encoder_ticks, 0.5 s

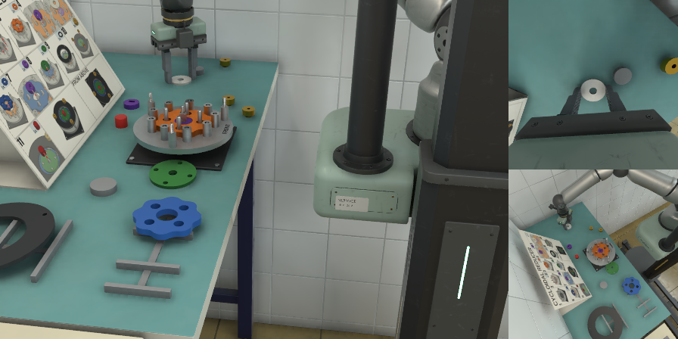R joints -33 70 46 63 -48 65 43, 426 547 14, 0 0 -100, 58 -81 0, 46. Torso joints 532. Camera -1028 182 614, 86 12 -49, 14 -99 1
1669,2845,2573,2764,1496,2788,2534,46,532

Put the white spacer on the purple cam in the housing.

1675,2805,2582,2783,1516,2809,2537,36,532
